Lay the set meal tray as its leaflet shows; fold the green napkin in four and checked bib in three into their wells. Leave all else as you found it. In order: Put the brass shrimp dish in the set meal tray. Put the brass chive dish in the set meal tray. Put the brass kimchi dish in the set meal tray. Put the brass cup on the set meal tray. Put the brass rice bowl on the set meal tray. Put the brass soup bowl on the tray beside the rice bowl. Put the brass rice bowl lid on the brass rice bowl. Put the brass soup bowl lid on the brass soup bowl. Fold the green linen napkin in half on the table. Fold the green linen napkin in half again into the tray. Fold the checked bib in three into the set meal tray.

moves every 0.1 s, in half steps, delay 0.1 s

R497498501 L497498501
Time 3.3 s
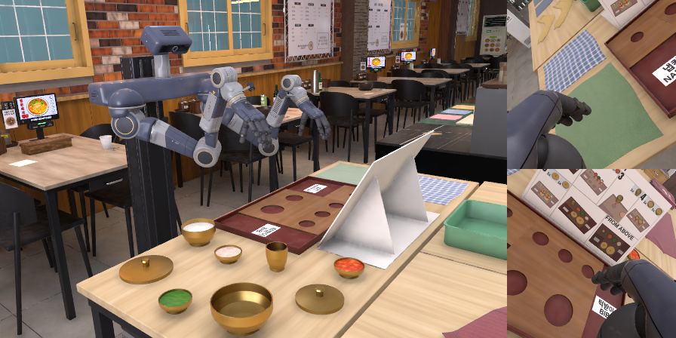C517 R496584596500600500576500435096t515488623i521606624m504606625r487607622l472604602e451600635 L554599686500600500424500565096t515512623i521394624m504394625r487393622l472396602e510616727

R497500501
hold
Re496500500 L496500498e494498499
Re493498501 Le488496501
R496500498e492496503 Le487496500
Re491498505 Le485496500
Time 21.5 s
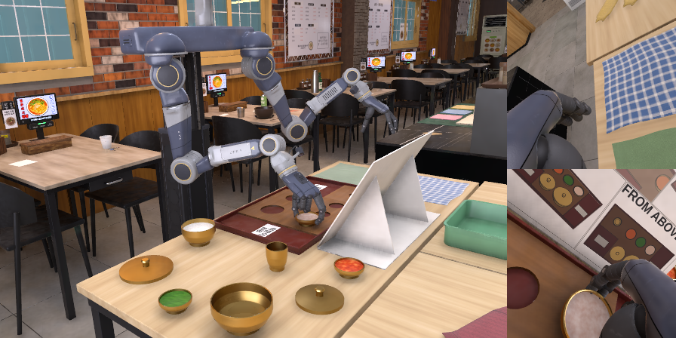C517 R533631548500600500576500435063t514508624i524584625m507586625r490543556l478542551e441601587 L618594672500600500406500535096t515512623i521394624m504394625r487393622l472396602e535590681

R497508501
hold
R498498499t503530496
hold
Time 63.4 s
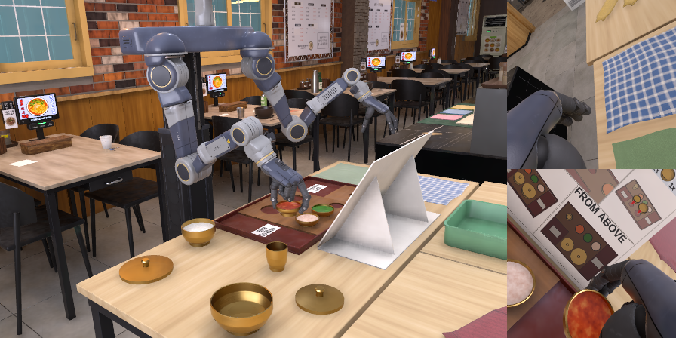C517 R519614531500600500590500456061t515508624i524583625m506585625r490542556l478541551e444600583 L618594673500600500406500535096t515512623i521394624m504394625r487393622l472396602e535590681

R536504576
R546502572
R553502571
R556502570e527494513
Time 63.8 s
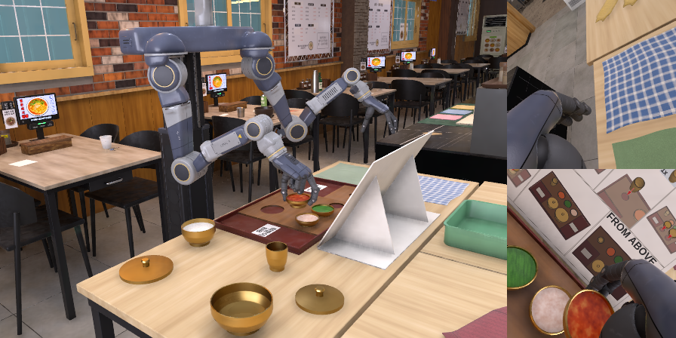C517 R529615547500600500590500456061t515508624i524583625m506585625r490542556l478541551e443600585 L618594672500600500406500535096t515512623i521394624m504394625r487393622l472396602e535590681

R557500568
R555498567
R553498566
R553500566
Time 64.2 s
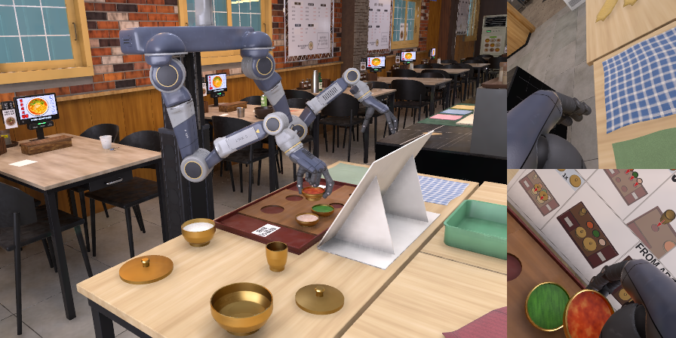C517 R542615562500600500590500456061t515508624i524583625m506585625r490542556l478541551e451599588 L618594673500600500406500535096t515512623i521394624m504394625r487393622l472396602e535590680

R556500565t502522498r500501500
R556502565
R558512562
R556524554
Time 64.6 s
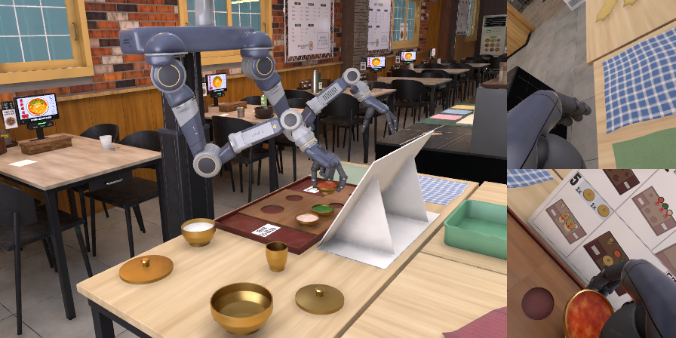C517 R555617577499600500590501456061t515508624i524583625m506585625r490543556l478541551e459595591 L618594673500600500406500535096t515512623i521394624m504394625r487393622l472396602e535590680

R542538539
R522546523
R507542510
R498530504
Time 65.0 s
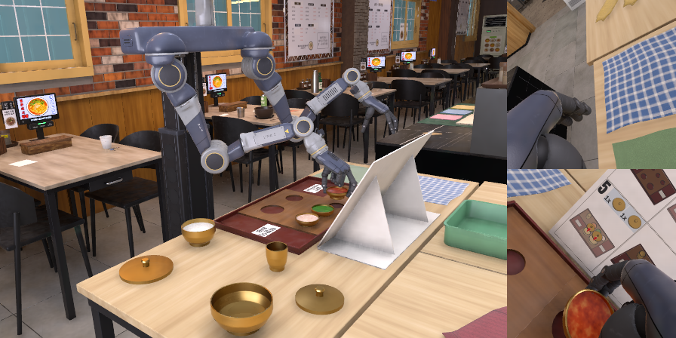C517 R562626583499600500590501456061t515508624i524583625m506585625r490543556l478541551e462594592 L618594673500600500406500535096t515512623i521394624m504394625r487393622l472396602e535590680

R496516500
hold
hold
hold
R498500499
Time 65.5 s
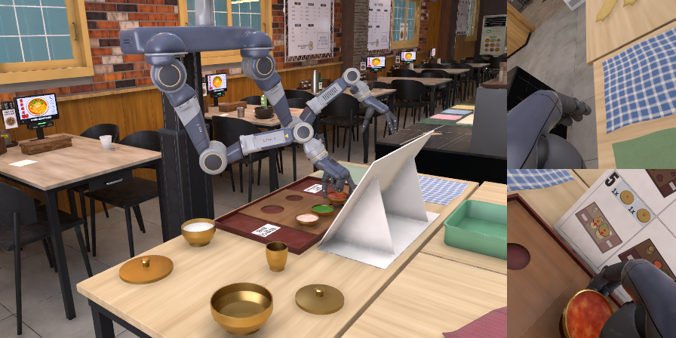C517 R562629583500600500590500457061t515508624i524583625m506585625r490543556l478541551e461595592 L618594673500600500406500535096t515512623i521394624m504394625r487393622l472396602e535590680

R496504500
R496508500
R497510501
R497510501
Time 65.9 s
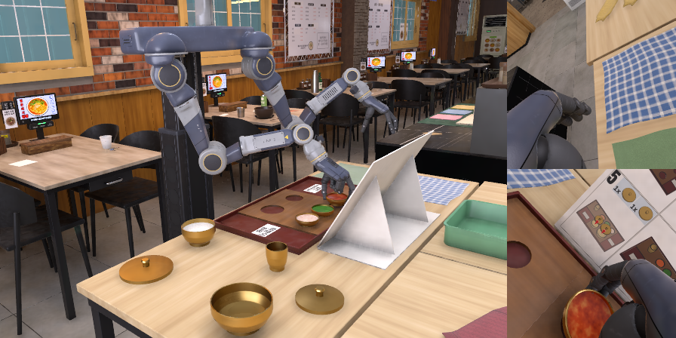C517 R562631583500600500590500457061t515508624i524583625m506585625r490543556l478541551e461595592 L618594672500600500406500535096t515512623i521394624m504394625r487393622l472396602e535590680

R496508500
R496508500
R498510499
R498508499
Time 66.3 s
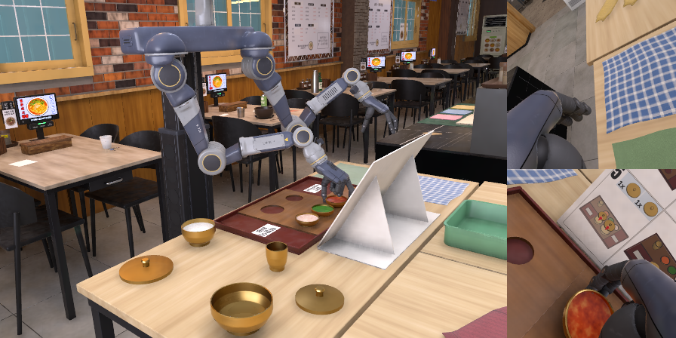C517 R562633583500600500590500457061t515508624i524583625m506584625r490543556l478541551e460595592 L618594673500600500406500535096t515512623i521394624m504394625r487393622l472396602e535590680

hold
R497498501
hold
R498498499t500522498
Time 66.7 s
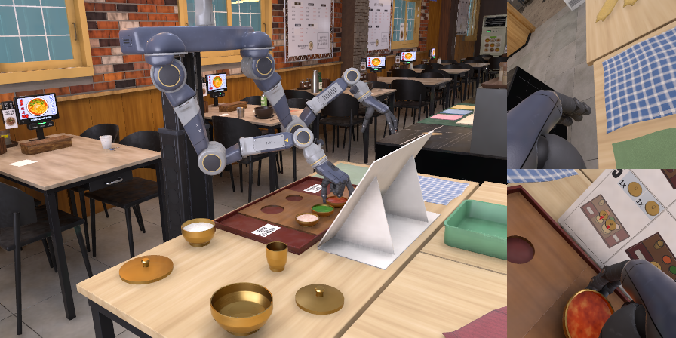C517 R562633583500600500590500457061t515508624i524582625m506584625r490543556l478541551e460595592 L618594672500600500406500535096t515512623i521394624m504394625r487393622l472396602e535590680

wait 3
Rt500511500i499494500m500494500
Rt501500500i500499500m500499500
R496498500t500499500i500501500m500501500
Rt500498500i500503500m500503500
Rt500497500i500504500m500504500
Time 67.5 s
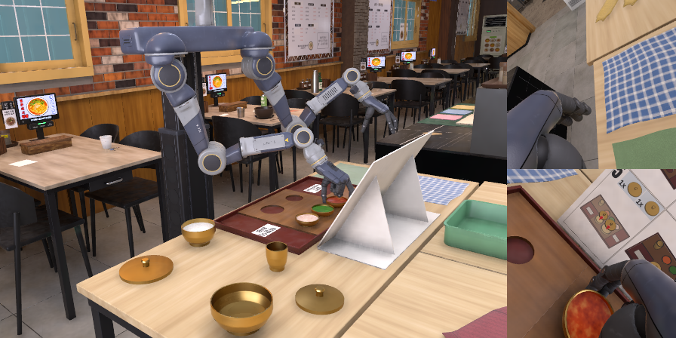C517 R562633583500600500590500457064t515505624i524584625m506586625r490543556l478541551e460595592 L618594673500600500406500535096t515512623i521394624m504394625r487393622l472396602e535590680

Rt500493500i500510500m500508500r500499502l500499501
Rt500489500i500513500m500511500r500500504l501497503
R498500499t500492500r500499504l501498505
Rr500497504
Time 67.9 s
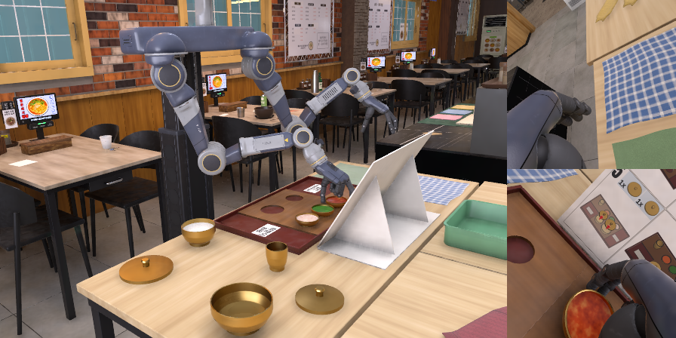C517 R561633583500600500590500457084t515497624i524596626m506596626r490543559l478539553e460595592 L618594673500600500406500535096t515512623i521394624m504394625r487393622l472396602e535590680

Rr500498504
Rr500499504l500501503
Rr500500504
Rr500500502l500500502
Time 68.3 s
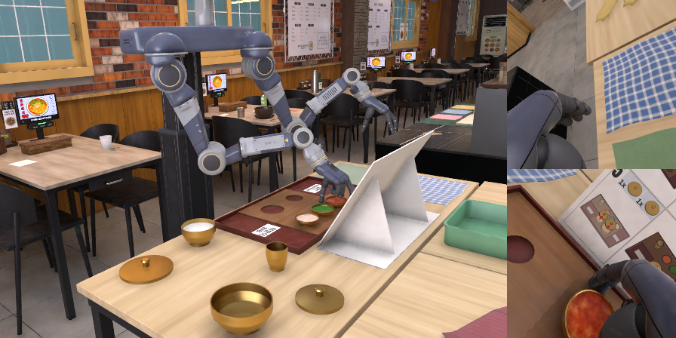C517 R562633583500600500590500457089t515495624i524599625m506598625r490540564l479539557e460595591 L618594673500600500406500535096t515512623i521394624m504394625r487393622l472396602e535590680

Rr500500502l500500502
hold
R497488501t500501500l501500501
R498472499
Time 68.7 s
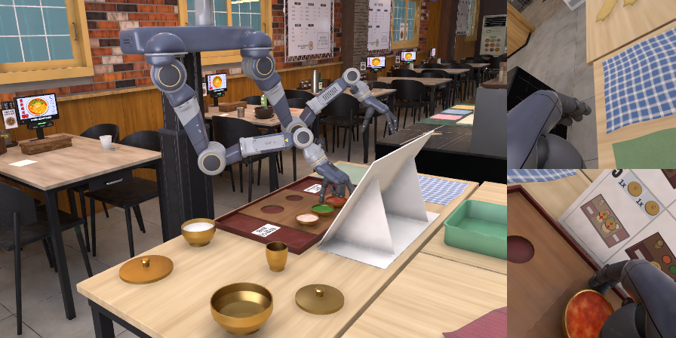C517 R562632583500600500590500456089t515495624i524599625m506598625r490540566l478540559e460595592 L618594673500600500406500535096t515512623i521394624m504394625r487393622l472396602e535590680

R495452496
R489434491
R473432477500504500500
R455444455500506500500
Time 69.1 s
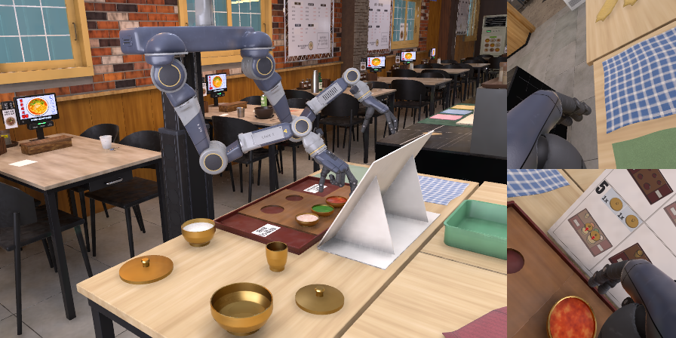C517 R559620581500600500590500455088t515496624i524599625m506598625r490540566l479539560e461595591 L618594673500600500406500535096t515512623i521394624m504394625r487393622l472396602e535590680

R442458438500506500500
R436464433500506500500
R438474430500508500500
R440484429501508503500
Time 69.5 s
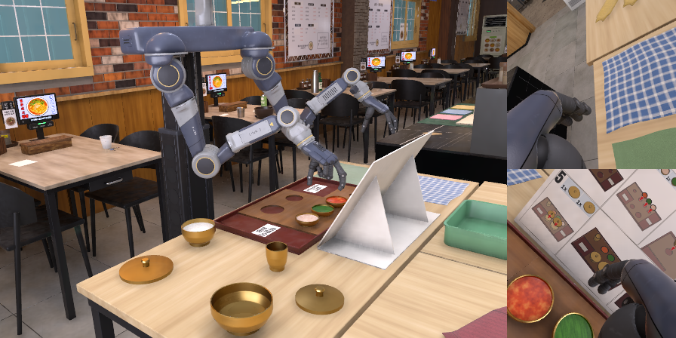C517 R546612566501600500587499451088t515496624i524599625m506598625r490540566l479539560e455597588 L618594672500600500406500535096t515512623i521394624m504394625r487393622l472396602e535590680

R441490427499506502500
R441492427500506500500
R442494425500506500500
R443496423500508500500
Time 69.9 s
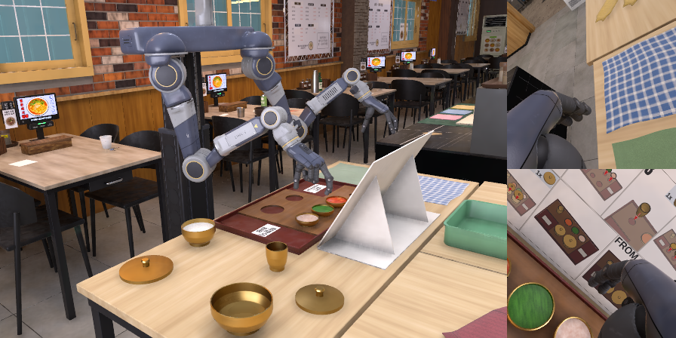C517 R534610550500600500585500447088t515496624i524599625m506598625r490540566l479539560e449599585 L618594673500600500406500535096t515512623i521394624m504394625r487393622l472396602e535590681

R442496421500508500500
R442498421499506502500
R441498422499506502500
R440496424500506500500
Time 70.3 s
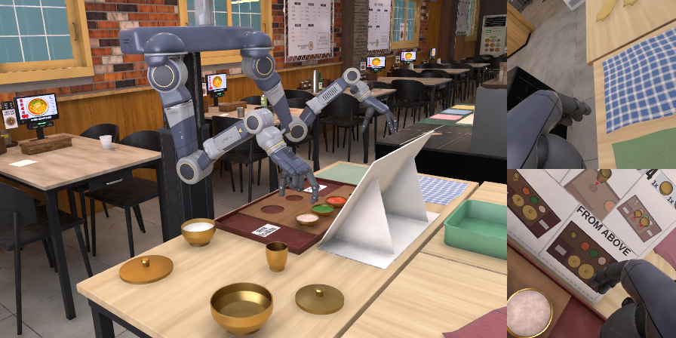C517 R522610533500600500582500443088t515496624i524599625m506598625r490540566l479539560e446600583 L618594672500600500406500535096t515512623i521394624m504394625r487393622l472396602e535590681

R446496420500506500500
R456498414500508500500e529494489
R467500410500508500500
R475502411500506500500
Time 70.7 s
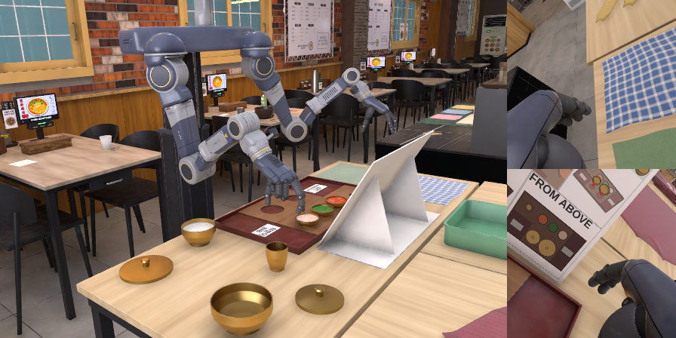C517 R512609514500600501579500438088t515496624i524599625m506598625r490540566l479539560e452598580 L618594673500600500406500535096t515512623i521394624m504394625r487393622l472396602e535590681

R475504410498506499500
R475504410498506499500
R479516416
R484540424500504500500
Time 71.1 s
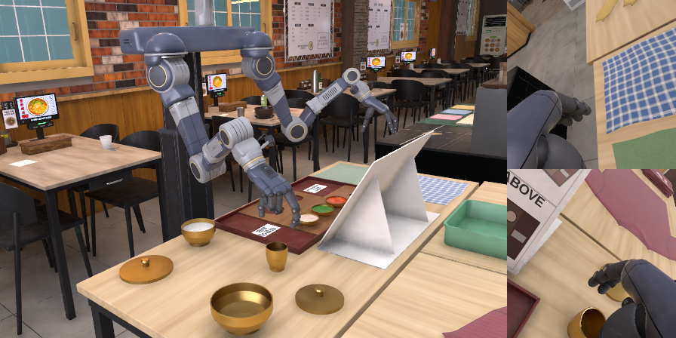C517 R508612495500600501577500436088t515496624i524599625m506598625r490540566l479539560e460595572 L618594672500600500406500535096t515512623i521394624m504394625r487393622l472396602e535590681

R489542447
R493522477
R497504497
hold
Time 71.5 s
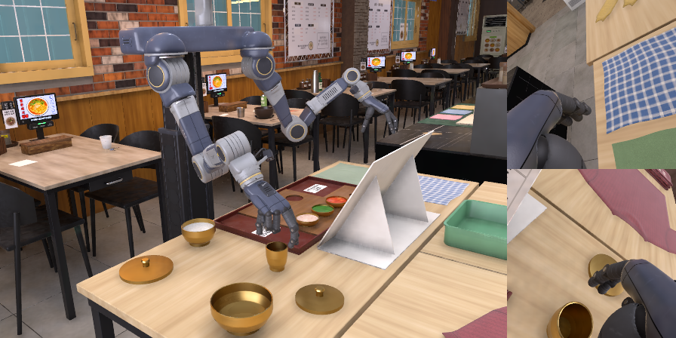C517 R507617488500600501576501435088t515496624i524599625m506598625r490540566l479539560e461594569 L618594672500600500406500535096t515512623i521394624m504394625r487393622l472396602e535590681

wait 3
R498500499
R498500499
R498500499
hold
hold
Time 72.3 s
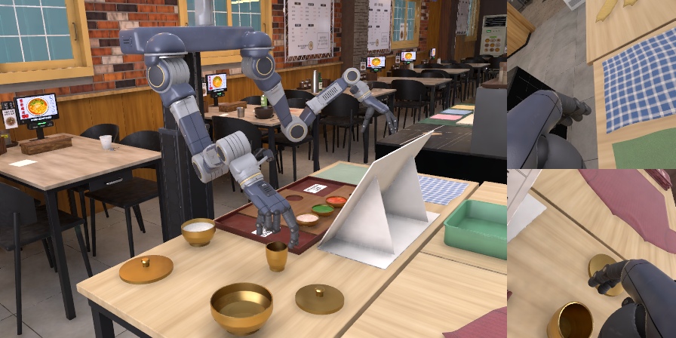C517 R507617488500600501576500435088t515496624i524599625m506598625r490540566l479539560e461594569 L618594672500600500406500535096t515512623i521394624m504394625r487393622l472396602e535590681

R499520502
R501540503
R502546501
R502540501
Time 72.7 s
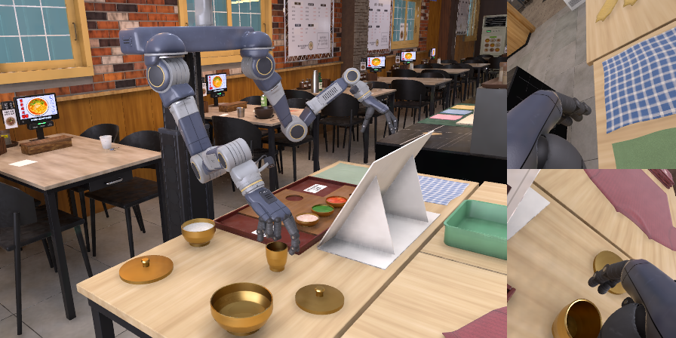C517 R508624488500600501576501435088t515496624i524599625m506598625r490540566l479539560e459595570 L618594672500600500406500535096t515512623i521394624m504394625r487393622l472396602e535590681

R501524503
hold
hold
hold
Rt500505500i500495500m500495500
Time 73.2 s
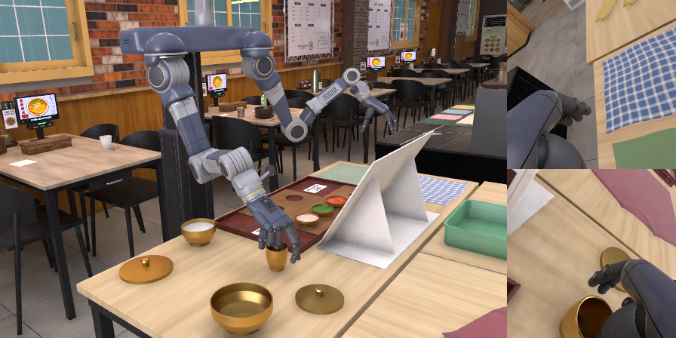C517 R508627488500600501576500435088t515496624i524599625m506598625r490540566l479539560e458596571 L618594672500600500406500535096t515512623i521394624m504394625r487393622l472396602e535590681

hold
Rt500505500m500495500
Rt500505500i500496500m500495500
Rt499505500i500496500m500495500
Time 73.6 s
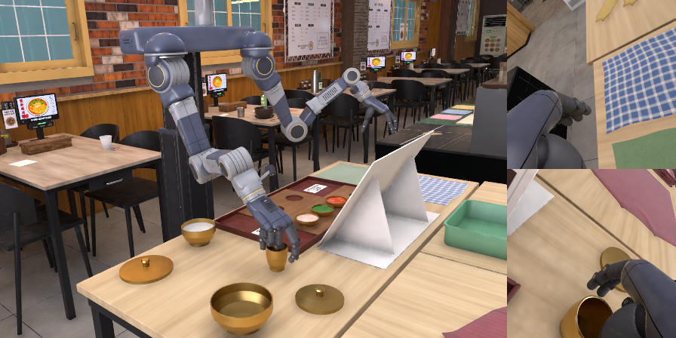C517 R508627488500600501576500435076t516502624i524593626m506592625r490540566l479539560e458596571 L618594672500600500406500535096t515512623i521394624m504394625r487393622l472396602e535590681

Rt499505500i500496500m500495500
Rt500504500i500496500m500495500
Rt500504500i500496500m500495500
Rt500504500i500495500m500495500
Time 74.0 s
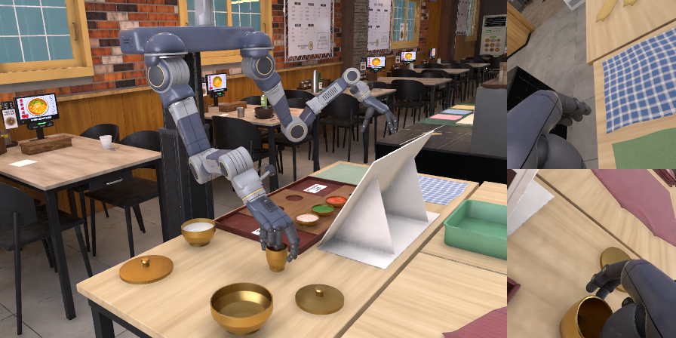C517 R508627488500600501576500435065t515507624i524588626m506586625r490540566l479539560e458596571 L618594672500600500406500535096t515512623i521394624m504394625r487393622l472396602e535590681

Rt500504500i500496500m500495500
Rt500504500i500495500m500495500
Rt500504500i500495500m500495500
Rt500504500i500495500m500495500
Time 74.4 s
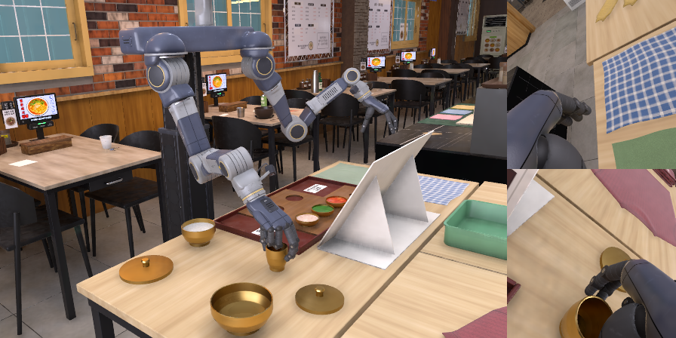C517 R508627488500600501576500435054t515512624i524582626m506580626r490540566l479539560e458596571 L618594672500600500406500535096t515512623i521394624m504394625r487393622l472396602e535590681

Rt500504500i500495500m500495500
Rt500504500i500495500m500495500
Rt500499500i500495500m501500500
Ri500495500
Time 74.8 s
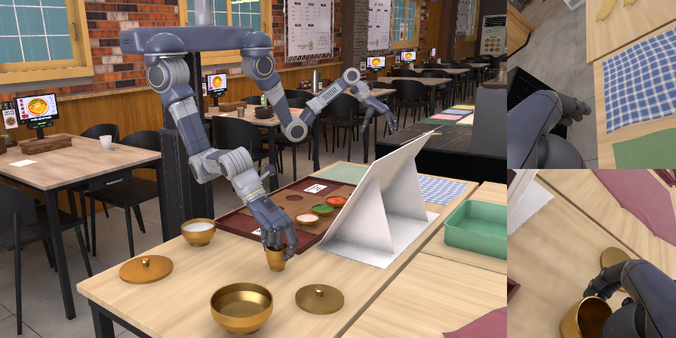C517 R508627488500600501576500435049t515513625i524576626m506577626r490540566l479539560e458596571 L618594672500600500406500535096t515512623i521394624m504394625r487393622l472396602e535590681

Ri500494500
Rt500505500i500498500m500497499
Rt501513499i499497499m499493499r500500498l500500498
Rt501520497i499494498m499491497r500500497
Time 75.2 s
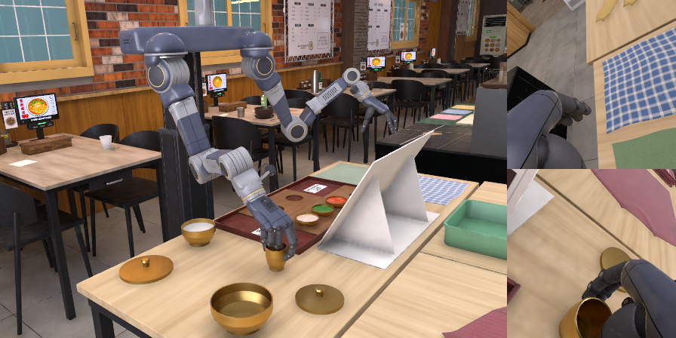C517 R508627488500600501576500435047t515513625i524574626m507576625r490540566l479539559e458596571 L618594672500600500406500535096t515512623i521394624m504394625r487393622l472396602e535590681

Ri499493498l501500497
Rt501519497i499491499m500490498r500500497
Ri499491499r500500497l501500498
Rl500500498
Rr500500497l500500498
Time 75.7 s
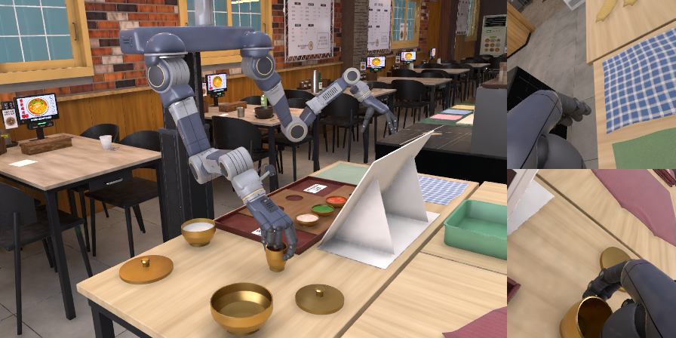C517 R508627488500600501576500435045t515515624i524574626m506576625r490540562l479540556e458596571 L618594672500600500406500535096t515512623i521394624m504394625r487393622l472396602e535590681

hold
Rm500490497r500501497l500501498
hold
R498490499
R498474499r500501498l500501498
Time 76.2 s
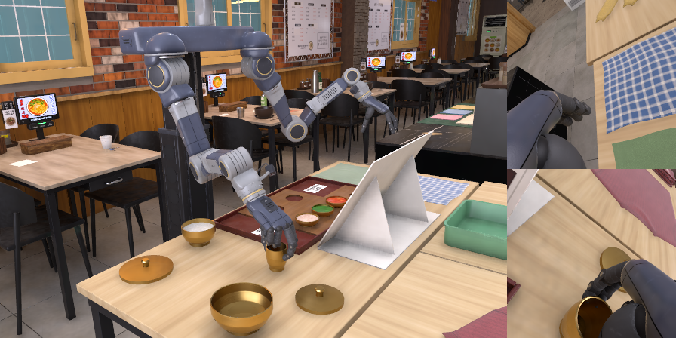C517 R508627488500600501576501435045t515515624i524574626m506576625r490541558l479541553e458595571 L618594672500600500406500535096t515512623i521394624m504394625r487393622l472396602e535590681

R498456508
R495444524498498499500
R496446547500496500500t500518497r499501499
R497460569500496500500
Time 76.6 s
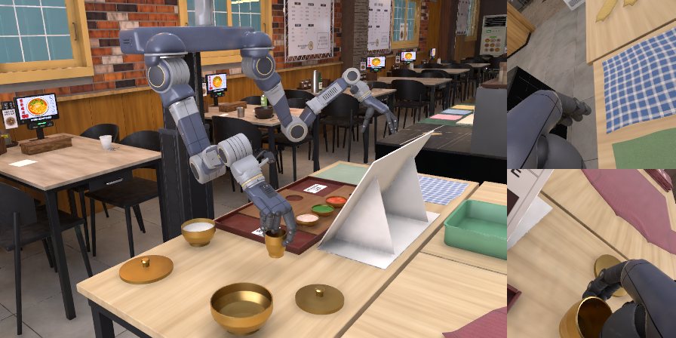C517 R508616493500600500577500436045t515515624i524574626m506576625r490542557l478541551e458596572 L618594672500600500406500535096t515512623i521394624m504394625r487393622l472396602e535590681

R500472581500494500500
R503478585502494501500
R512484585502494501500
R524492582500494500500
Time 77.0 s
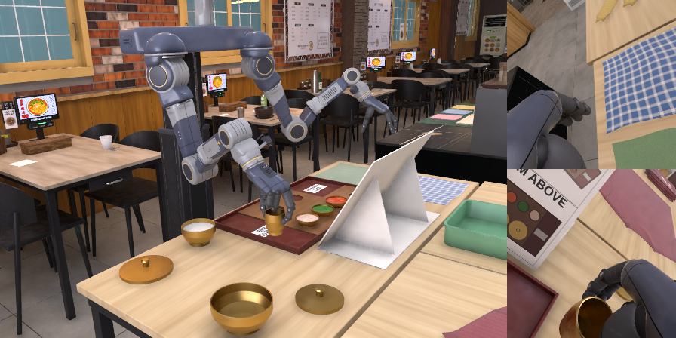C517 R509611512500600500579500439045t515514624i524574626m506576625r490542556l478541551e449599580 L618594673500600500406500535096t515512623i521394624m504394625r487393622l472396602e535590681

R532496579502494501500
R537496578503494499500
R537496578501494498500
R538496581500492500500
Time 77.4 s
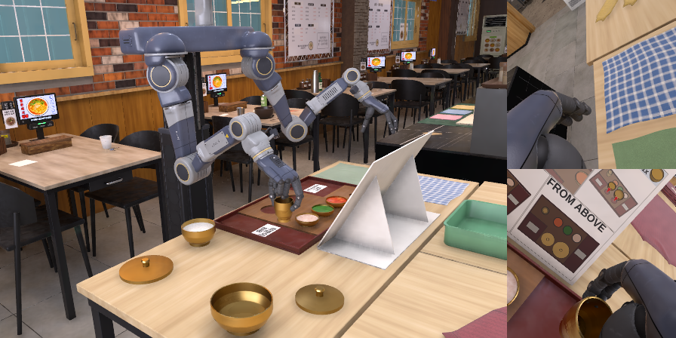C517 R517611529500600500582500442045t515514624i524574626m506576625r490542556l478541551e444600583 L618594672500600500406500535096t515512623i521394624m504394625r487393622l472396602e535590681

R540496580500492500500e500500513
R542498576502492501500
R545500574502492501500
R552500570501492498500
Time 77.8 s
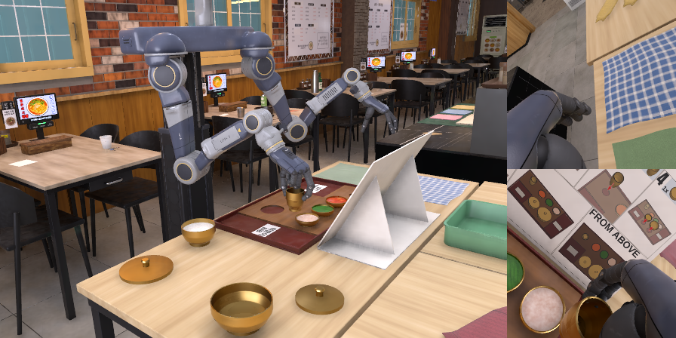C517 R527611546499600500585501447045t515514624i524573626m506576625r490542556l478541551e445600585 L618594673500600500406500535096t515512623i521394624m504394625r487393622l472396602e535590681

R557498568501490498500
R557498568500488500500
R557498568500490500500
R558498566501490498500
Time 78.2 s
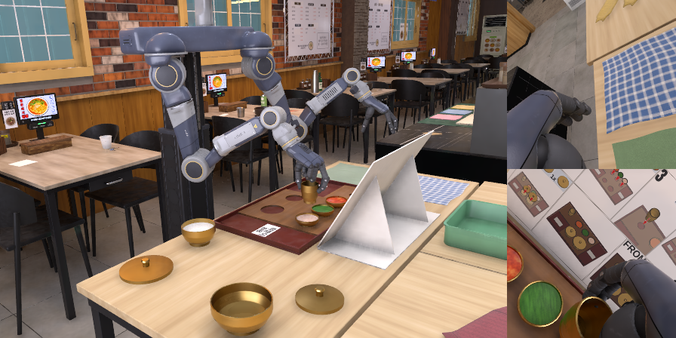C517 R540611561499600500589501454045t515514624i524573626m506576625r490542556l478541551e451598587 L618594672500600500406500535096t515512623i521394624m504394625r487393622l472396602e535590680

R558496566501490498500
R556496565500490500500
R555496567500490500500
R555498567501490498500
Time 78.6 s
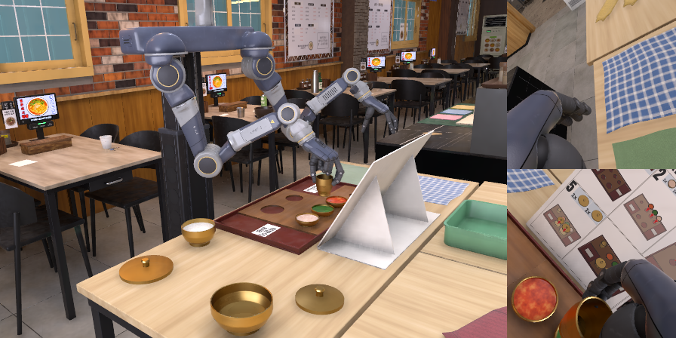C517 R553611576499600500592501461045t515514624i524573626m506576625r490542556l478541551e460595589 L618594672500600500406500535096t515512623i521394624m504394625r487393622l472396602e535590680

R553496566501490498500
R552494568501490498500e541476525
R552496568499490497500
R553500566499490497500
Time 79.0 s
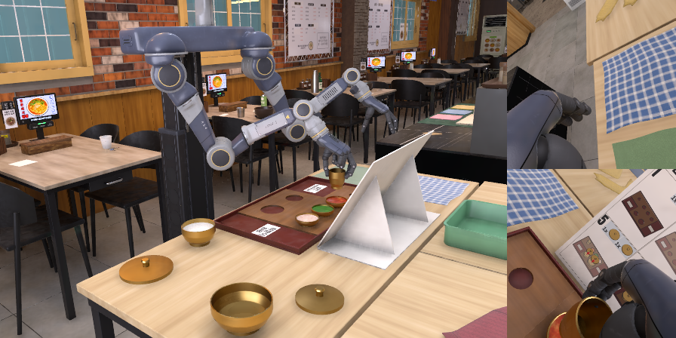C517 R566610591500600500595500468045t515514624i524573626m506576625r490542556l478541551e469590594 L618594673500600500406500535096t515512623i521394624m504394625r487393622l472396602e535590680

R553508562500490500500
R558516555
R552526544501498498500
R538536533
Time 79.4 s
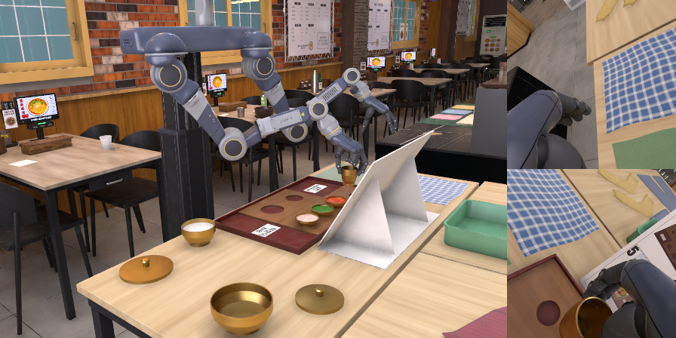C517 R578614603499600500596501473045t515514624i524573626m506576625r490542556l478541551e478583598 L618594673500600500406500535096t515512623i521394624m504394625r487393622l472396602e535590680

R520538518
R506532505
R500520500
R498510499
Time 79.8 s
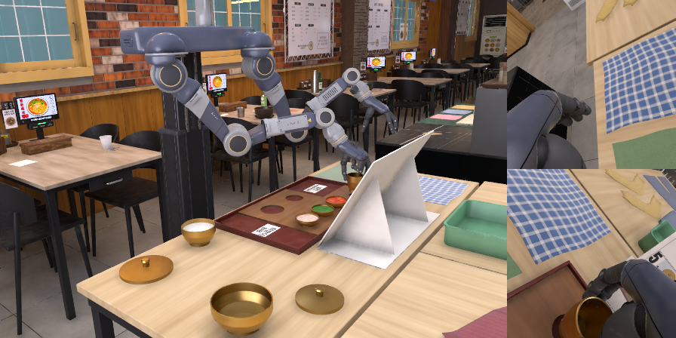C517 R582622605500600500596500473045t515514624i524573626m506576625r490542556l478541551e480582598 L618594672500600500406500535096t515512623i521394624m504394625r487393622l472396602e535590680

hold
R496498498
hold
R496500500
R497504503
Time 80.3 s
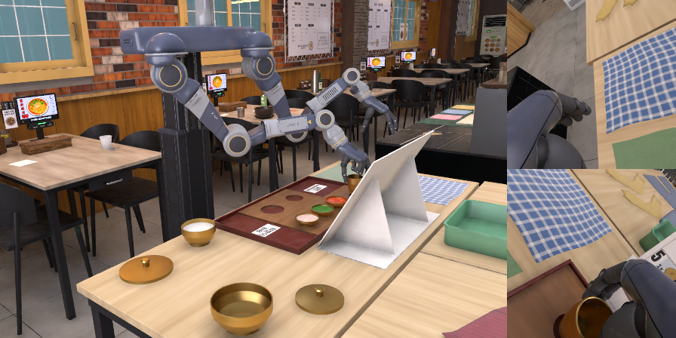C517 R582622605500600500596500473045t515514624i524573626m506576625r490542556l478541551e479582598 L618594673500600500406500535096t515512623i521394624m504394625r487393622l472396602e535590680

R498506504
R499508502
R499508502
R497506501
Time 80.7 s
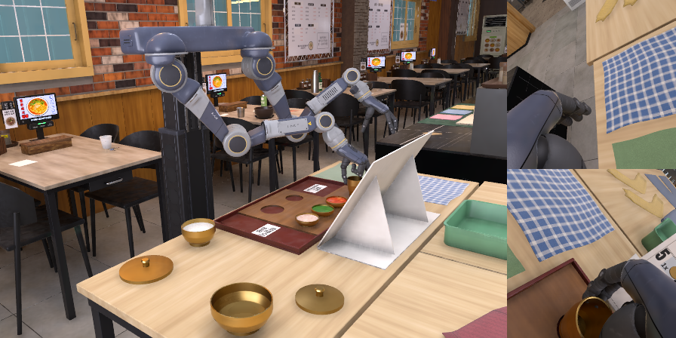C517 R582625606500600500596500473045t515514624i524573626m506576625r490542556l478541551e480582598 L618594673500600500406500535096t515512623i521394624m504394625r487393622l472396602e535590680

R497506501
R497508501
R497506501
hold
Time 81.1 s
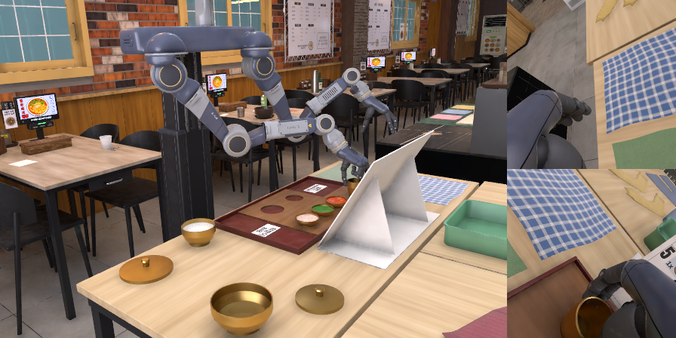C517 R582626606500600500596500473045t514514624i524573626m506576625r490542556l478541551e480582598 L618594673500600500406500535096t515512623i521394624m504394625r487393622l472396602e535590680

R496502498
hold
hold
R496498498
hold
hold
R497498501
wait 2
Rt501510499i499496499m500495499
Rt499500500i500499500m500499500
R496500498t500498500i500502500m500501500
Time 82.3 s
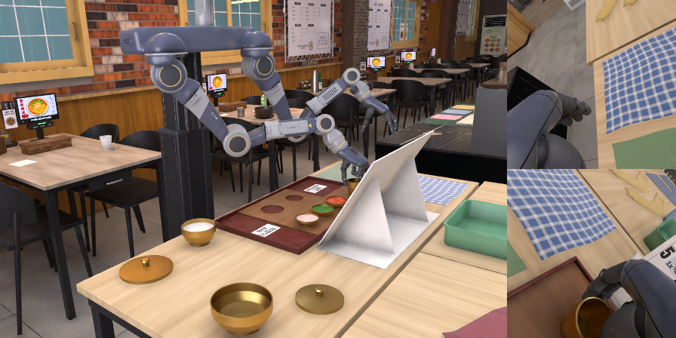C517 R582626606500600500596500473046t515514624i524573625m506576625r490542556l478541551e480582598 L618594672500600500406500535096t515512623i521394624m504394625r487393622l472396602e535590680

Rt500497500i500503500m500503500
Rt500497500i500504500m500504500
Rt500493500i500510500m500508500r500499502l500499501
Rt500489500i500516500m500513500r501497503l500499504
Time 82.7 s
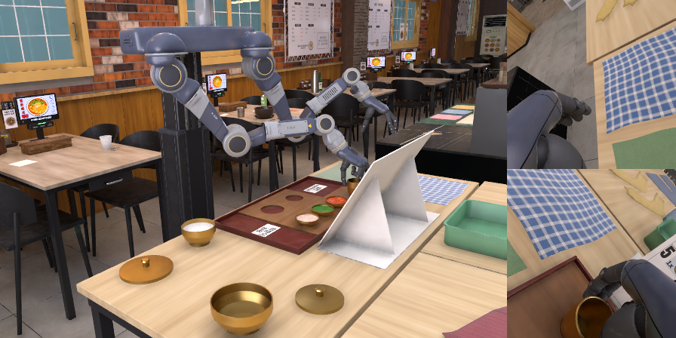C517 R582626606500600500596500473055t514509624i524579626m506581625r490542557l478541551e479582598 L618594673500600500406500535096t515512623i521394624m504394625r487393622l472396602e535590680

Rt501492500i500513500r500499506l500499503
Rr500499504l501499506
Rr500500503l501499504
Rr500500502l501499504
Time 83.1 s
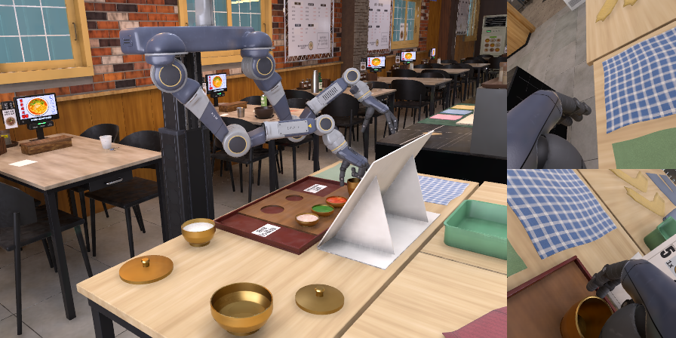C517 R582626606500600500596500473075t515501624i524591626m506591625r490540562l479540557e479582598 L618594673500600500406500535096t515512623i521394624m504394625r487393622l472396602e535590680

Rr500500502l500500502
Rr500500502
Rr500500502l500500501
R497498501r500500502
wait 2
R497496501
hold
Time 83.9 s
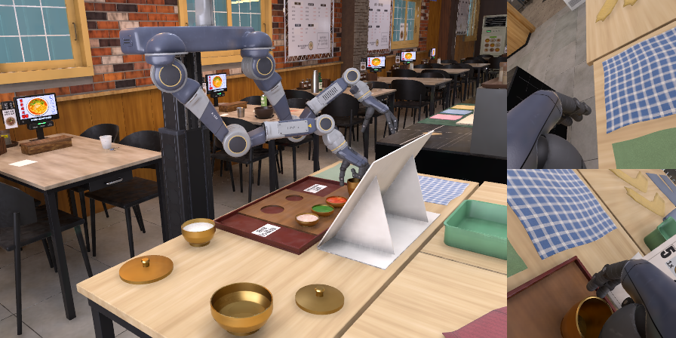C517 R582626606500600500596500473075t515501624i524591626m506591625r490540566l478539560e479582598 L618594673500600500406500535096t515512623i521394624m504394625r487393622l472396602e535590680

hold
hold
R496476500
R496454500
R496446500
